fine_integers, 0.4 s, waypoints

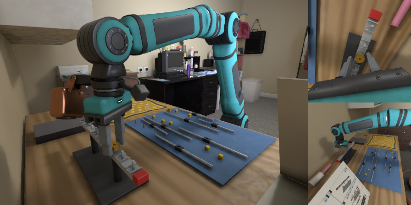R 905 -87 108, 1 -1 -100, 95 30 1, 41. Base. Camera 1112 200 303, -75 -60 -27, -62 79 -3
90534,-8743,10814,18444,25244,44,4108,0,0,0

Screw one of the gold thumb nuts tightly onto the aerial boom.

90519,-8762,10802,9704,29641,-11,4108,-3,5,-3
